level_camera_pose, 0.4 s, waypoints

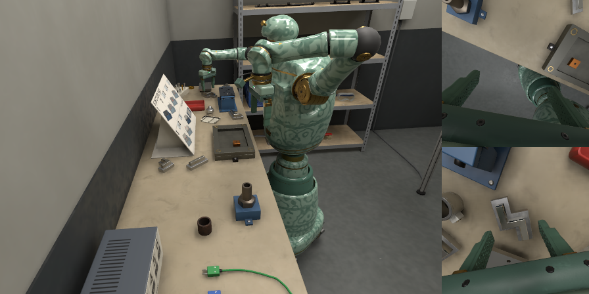R -106 594 1834, 0 100 0, -75 0 -66, 72. L 124 404 910, 0 100 0, -25 0 97, 110. Base. Camera 662, -2 50 87, 100 4 0
R473649709500600500425500434072 L531601478500600500475500597110 B500500500

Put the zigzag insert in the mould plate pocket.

R474657709500600499424500435072 L531601477
